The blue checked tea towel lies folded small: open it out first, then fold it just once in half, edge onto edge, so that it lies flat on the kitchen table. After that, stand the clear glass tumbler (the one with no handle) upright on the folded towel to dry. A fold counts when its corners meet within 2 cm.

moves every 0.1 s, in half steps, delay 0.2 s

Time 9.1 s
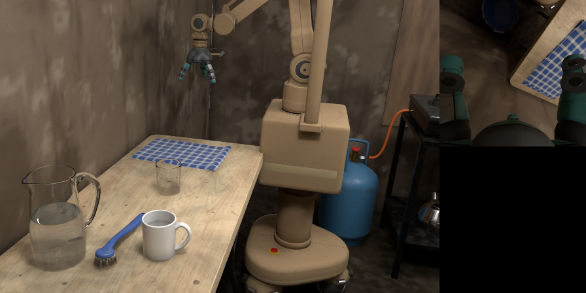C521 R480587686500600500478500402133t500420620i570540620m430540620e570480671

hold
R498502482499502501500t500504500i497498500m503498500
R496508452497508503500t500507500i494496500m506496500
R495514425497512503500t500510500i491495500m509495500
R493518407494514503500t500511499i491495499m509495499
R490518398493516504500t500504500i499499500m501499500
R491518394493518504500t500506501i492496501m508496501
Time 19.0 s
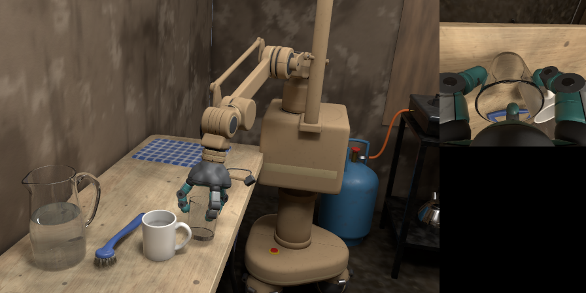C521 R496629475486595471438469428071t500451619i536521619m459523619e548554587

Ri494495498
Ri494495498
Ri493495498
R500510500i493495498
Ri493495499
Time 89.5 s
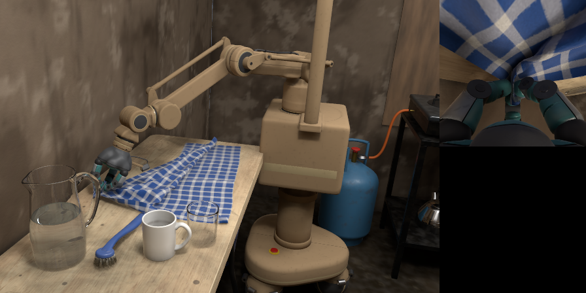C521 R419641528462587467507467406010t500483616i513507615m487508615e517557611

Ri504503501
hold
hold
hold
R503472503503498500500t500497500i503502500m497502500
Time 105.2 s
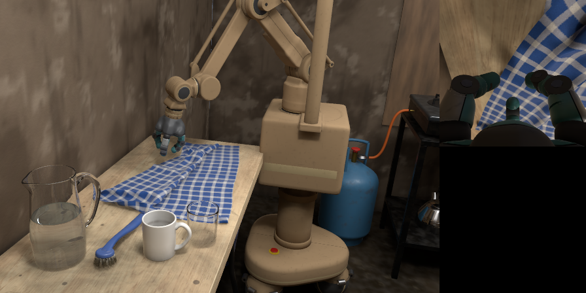C521 R457635592477597505580522444035t500473620i524514620m475515620e528512629

R500532503t500505500i494496500m506496501
R500518500t500502499i494496497m507496497
Rt500506497i490494495m511494494
Rt500502499i498499499m503498499
R500500500t500500501i502501501m498501501
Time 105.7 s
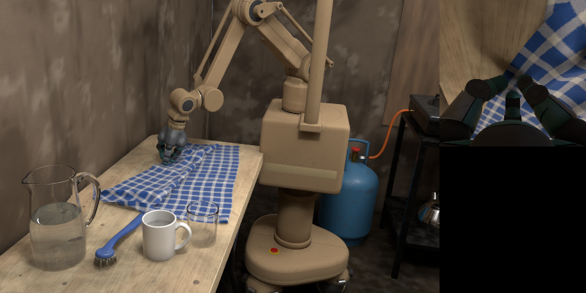C521 R458643593476597506579523444012t500482620i513508622m486508622e525516627

hold
R500502500t500499501
R501504501
R501504501
R500504500
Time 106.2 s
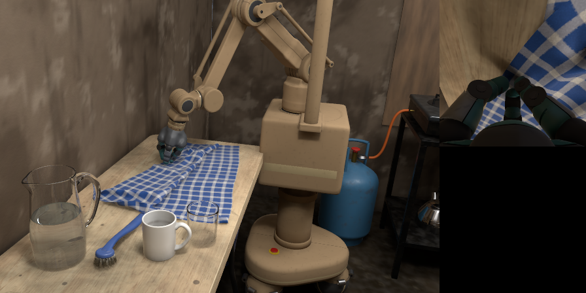C521 R458643593476597506579523444009t500483620i512507621m488507621e525517627

R500506500
R500506500
R500500500i502501501
Ri503502502
hold
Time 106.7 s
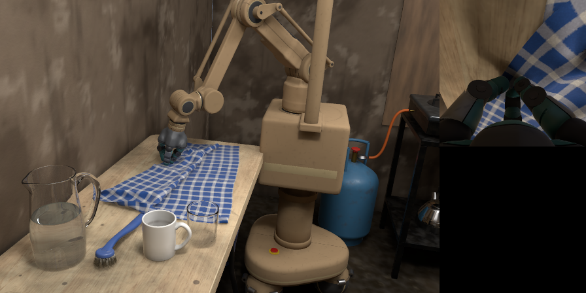C521 R458644593476597506579523444009t500483620i512507621m488507621e525517627

Ri503502502
hold
Ri504502502
hold
R486500503
R466500509i505503502
R454498513
R449496515
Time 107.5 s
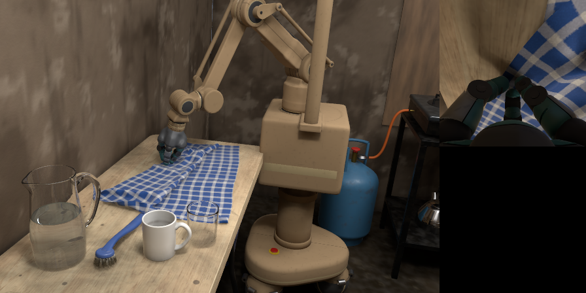C521 R456643594476597506579523444011t500483620i514508622m488507621e524518627

R452494515
R454492513i501501500
R451494513i499500500
R451498513
R449500515
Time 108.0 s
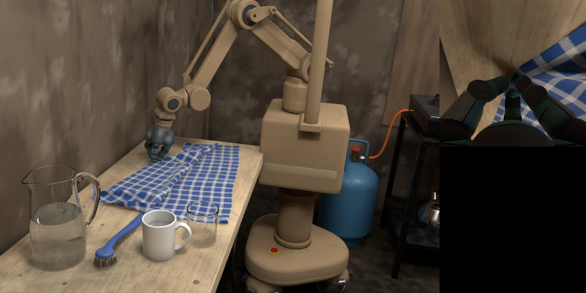C521 R444642597476597506579523444011t500483620i514508622m488507621e519521631

R452500515
R451500513499500499500
R452498515
R454496513
R458494512
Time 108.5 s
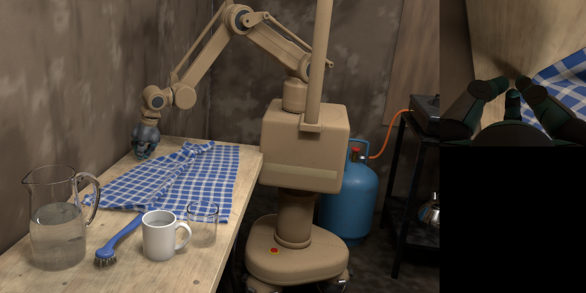C521 R432642600477597506580522444011t500483620i514508622m488507621e515525633

R472496509
hold
R499500501
hold
hold
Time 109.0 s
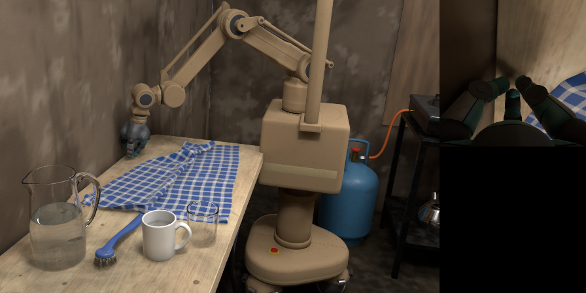C521 R423642603477597505580522444010t500484619i514508622m488507621e512529635

R516484501497504497500t500495500i502501500m497502501
R533466501496510493500t500491500i507504498m492505499
R547458504496514490500t500489500i510506498m492505498
R550460506496514490500t500489500i513507498m487508499
R558466515496516490500t500489500i513508499m485509499
R565470524496518487500t500491500i511506500m487508500
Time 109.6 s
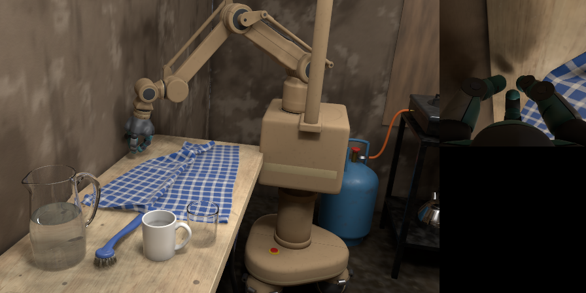C521 R429636603480598504577518438018t500477619i516509620m485508621e515523636

R571472530496518487500
R574474533496518487500
R577476536496520485500
R573478534496520485500
R561482529497516489500
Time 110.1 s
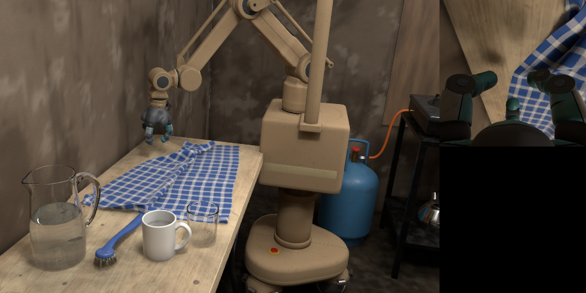C521 R446629609490600503567508427048t500465619i529517620m471517620e523510640

R546486522497512492500
R524492512
hold
hold
hold
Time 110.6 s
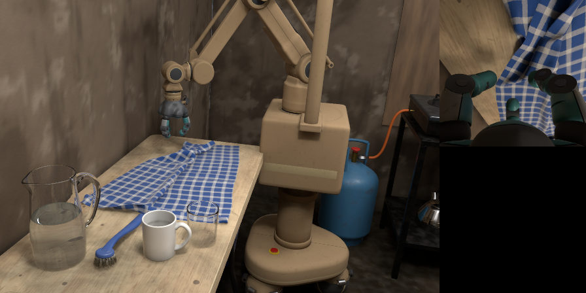C521 R460625616499600500558500418050t500465619i530517620m469518620e529503645

R491518486500496500500t500501500i498499500m502499500
R481536471500492500500t500505500i495497500m505497500
R474548461500490500500t500508500i492496500m508495500
R475550465500492500500t500510500i491495500m510494500
R486548478500494500500t500511500i489494502m511494502
